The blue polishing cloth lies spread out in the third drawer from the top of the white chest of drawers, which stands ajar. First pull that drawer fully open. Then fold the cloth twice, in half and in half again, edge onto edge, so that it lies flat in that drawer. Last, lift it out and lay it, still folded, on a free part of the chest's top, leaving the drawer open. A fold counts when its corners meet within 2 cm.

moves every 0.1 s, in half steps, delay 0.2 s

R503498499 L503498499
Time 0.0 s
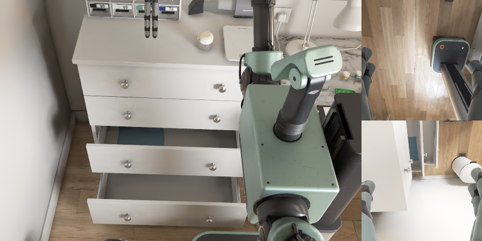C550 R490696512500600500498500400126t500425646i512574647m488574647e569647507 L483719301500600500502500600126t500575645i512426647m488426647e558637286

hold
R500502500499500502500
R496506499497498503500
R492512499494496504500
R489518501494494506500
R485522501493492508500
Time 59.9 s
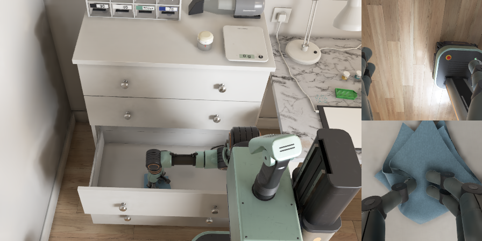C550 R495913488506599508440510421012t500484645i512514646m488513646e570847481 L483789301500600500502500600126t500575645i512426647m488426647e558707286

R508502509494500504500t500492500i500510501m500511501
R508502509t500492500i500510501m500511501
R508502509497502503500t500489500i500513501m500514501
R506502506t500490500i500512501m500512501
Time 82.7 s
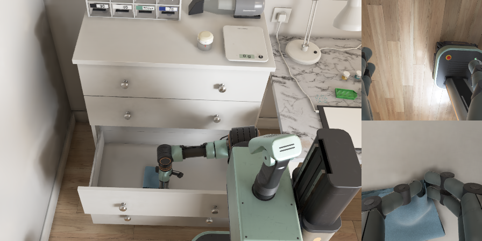C550 R505914486504600492475493403002t500492640i512510643m488511643e580841492 L483789301500600500502500600126t500575645i512426647m488426647e558707286

R507498504497476503500t500501501i500498500m500498500
R503498503497486503500t500498503i500501502m500500502
Rt500496503i500503503m500501502
Rt500496503m500501502
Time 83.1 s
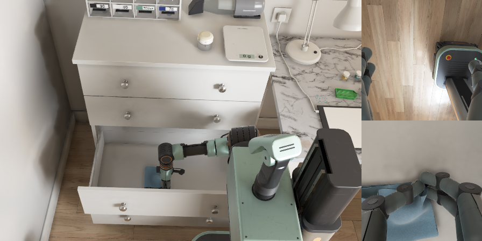C550 R506914487504599490492491401000t500494641i512506643m488509644e581839494 L483789301500600500502500600126t500575645i512426647m488426647e558707286

Ri500502501m500501501
Rt500497502i500501501
Rt500497502i500501501
R502500501503500499500t500496502i500501501m500501501
R501498503513500494500t500495502i500502500m500502500
R500498506525500489500t500494502i500503500m500503500
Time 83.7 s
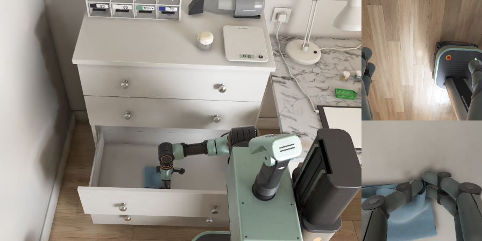C550 R506913487504599490492491401001t500492643i512510646m488510646e581839494 L483789301500600500502500600126t500575645i512426647m488426647e558707286

R500496506527500490500t500489502i500509501m500509501
R501494504524500491500t500494502i500504501m500504501
R501494504516500495500t500489501i500510501m500509501
R501496504511498498500t500497500i500503500m500503500
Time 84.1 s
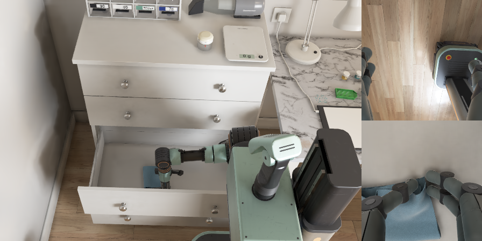C550 R506913488511599508492509401016t500483645i512516647m488516646e578844485 L483789301500600500502500600126t500575645i512426647m488426647e558707286

R501496504510498497500t500492500i500509500m500509500
R501496504509498499500t500499500i500502500m500503500
R500498506t500492500i500508500m500508500
R502498507
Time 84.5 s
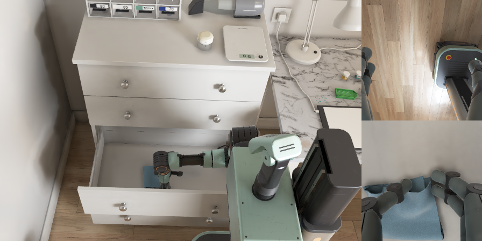C550 R506912489512598515494516401029t500477646i512522647m488522647e578846483 L483789301500600500502500600126t500575645i512426647m488426647e558707286

Rm500506500
Rm500504500
R502486501m500503500
R502472501t500498500i500502500m500505500
